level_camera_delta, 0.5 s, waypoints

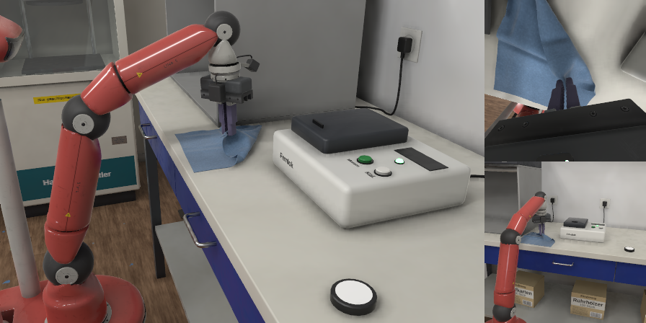R -30 363 1015, 5 100 0, 83 -5 -55, 6. Camera 1315, 0 40 92, 100 0 0

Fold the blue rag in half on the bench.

R530475490494460481499
